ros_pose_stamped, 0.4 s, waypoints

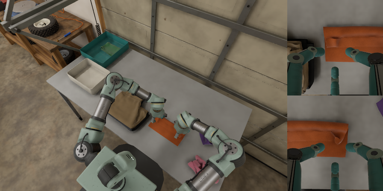R 501 -85 914, 11 1 -99, -50 -87 -6, 51, tips 0 -33 146, 29 17 146, -29 17 146. L 505 98 912, 11 0 -99, 49 -87 6, 50, tips 0 33 146, 29 -17 146, -28 -17 146. Base. Camera 30 -130 1959, 45 33 -83, 58 -81 0
right_pose: {position: {x: 0.5010, y: -0.0852, z: 0.9144}, orientation: {x: -0.964, y: 0.259, z: -0.051, w: 0.017}}
right_gripper: {position: 0.0510}
right_thumb: {thumb_x: 0.0000, thumb_y: -0.0334, thumb_z: 0.1464}
right_index: {index_x: 0.0290, index_y: 0.0171, index_z: 0.1463}
right_middle: {middle_x: -0.0290, middle_y: 0.0167, middle_z: 0.1465}
left_pose: {position: {x: 0.5051, y: 0.0976, z: 0.9116}, orientation: {x: 0.965, y: 0.256, z: 0.051, w: 0.015}}
left_gripper: {position: 0.0503}
left_thumb: {thumb_x: 0.0000, thumb_y: 0.0331, thumb_z: 0.1463}
left_index: {index_x: 0.0287, index_y: -0.0167, index_z: 0.1463}
left_middle: {middle_x: -0.0284, middle_y: -0.0169, middle_z: 0.1463}
base: {forward: 0.0000, left: 0.0000, turn_left: 0.000}

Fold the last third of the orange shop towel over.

right_pose: {position: {x: 0.5027, y: -0.0846, z: 0.9133}, orientation: {x: -0.965, y: 0.259, z: -0.038, w: 0.012}}
right_gripper: {position: 0.0423}
right_thumb: {thumb_x: 0.0000, thumb_y: -0.0294, thumb_z: 0.1464}
right_index: {index_x: 0.0255, index_y: 0.0151, index_z: 0.1463}
right_middle: {middle_x: -0.0255, middle_y: 0.0147, middle_z: 0.1465}
left_pose: {position: {x: 0.5068, y: 0.0976, z: 0.9108}, orientation: {x: 0.966, y: 0.256, z: 0.040, w: 0.012}}
left_gripper: {position: 0.0420}
left_thumb: {thumb_x: 0.0000, thumb_y: 0.0291, thumb_z: 0.1463}
left_index: {index_x: 0.0252, index_y: -0.0147, index_z: 0.1463}
left_middle: {middle_x: -0.0254, middle_y: -0.0149, middle_z: 0.1463}
base: {forward: 0.0003, left: 0.0000, turn_left: 0.000}
